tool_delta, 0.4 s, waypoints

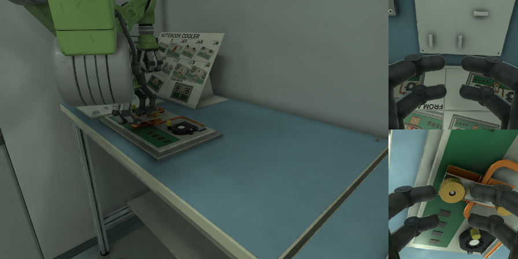R -158 245 655, 15 99 4, 43 -10 90, 33, tips 18 -24 131, 18 25 131, -18 24 130, -18 -24 130. L -185 178 1027, 0 100 0, -66 0 75, 15, tips 18 15 130, 18 -16 131, -18 -15 130, -18 15 130. Base. Camera 283, 0 39 92, 100 1 0

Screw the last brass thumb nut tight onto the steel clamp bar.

R503509497496500439499t500500500i500500500m500500500r500500500 L500500500500500500501t500500500i500500500m500499500r500500500 B500500500
